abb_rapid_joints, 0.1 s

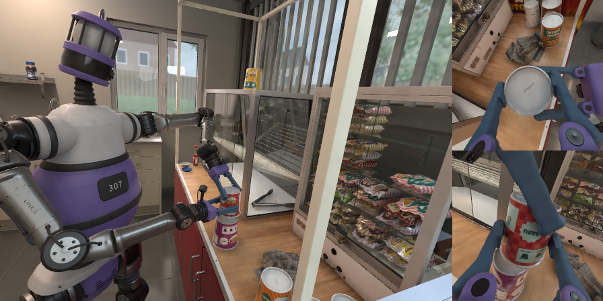R joints 40 -3 -69 73 -130 6 -15, 496 254 997, 40 91 -7, 92 -40 1, 80. L joints 108 67 -125 128 38 -46 -108, 505 271 1045, 69 -16 -70, -23 -97 0, 76. Torso joints 327. Camera 803 -479 1427, -40 88 -25, 90 43 8
T_ROB_R: MoveAbsJ [39.8,-3.4,-68.6,72.7,-130.1,6.1,-14.8], vmax, fine, tool0;
T_ROB_R: g_MoveTo 79.8;
T_ROB_L: MoveAbsJ [107.7,66.6,-125.1,127.8,38.0,-46.4,-108.0], vmax, fine, tool0;
T_ROB_L: g_MoveTo 76.3;
Set_torso [327.5];

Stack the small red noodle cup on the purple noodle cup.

T_ROB_R: MoveAbsJ [40.4,-4.2,-72.5,69.4,-128.3,1.9,-14.6], vmax, fine, tool0;
T_ROB_R: g_MoveTo 75.8;
T_ROB_L: MoveAbsJ [101.8,68.9,-122.4,128.0,34.3,-46.2,-107.9], vmax, fine, tool0;
T_ROB_L: g_MoveTo 64.0;
Set_torso [328.3];
